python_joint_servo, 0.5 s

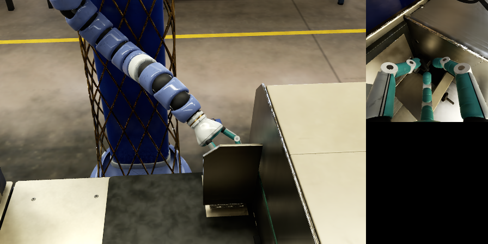R joints -29 3 -16 24 -7 -17 -23, 638 352 964, 58 64 -50, 42 29 86, 26, tips 0 -22 146, 18 10 147, -18 10 146. Torso joints 756. Camera 1493 157 1869, -75 4 -66, 5 100 -1
arm.servo_j([-0.510, 0.050, -0.277, 0.424, -0.114, -0.289, -0.400])
arm.gripper.move(0.026)
arm.move_thumb(0.000, -0.022, 0.146)
arm.move_index(0.018, 0.010, 0.147)
arm.move_middle(-0.018, 0.010, 0.146)
torso.move(0.756)

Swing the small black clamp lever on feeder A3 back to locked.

arm.servo_j([-0.489, 0.050, -0.298, 0.423, -0.135, -0.290, -0.365])
arm.gripper.move(0.011)
arm.move_thumb(0.000, -0.017, 0.146)
arm.move_index(0.011, 0.006, 0.147)
arm.move_middle(-0.010, 0.006, 0.146)
